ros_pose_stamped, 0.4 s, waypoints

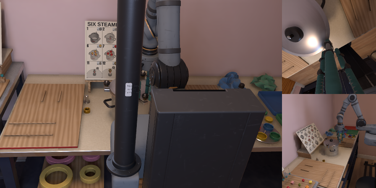R 452 44 184, 1 0 -100, 15 -99 0, 43. Base. Camera -600 219 864, 83 -12 -54, -11 -99 7
pose: {position: {x: 0.4520, y: 0.0435, z: 0.1840}, orientation: {x: -0.997, y: -0.076, z: -0.004, w: 0.000}}
gripper: {position: 0.0428}
base: {forward: 0.0000, left: 0.0000, turn_left: 0.000}

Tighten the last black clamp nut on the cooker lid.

gripper: {position: 0.0000}
base: {forward: 0.0000, left: 0.0002, turn_left: 0.000}
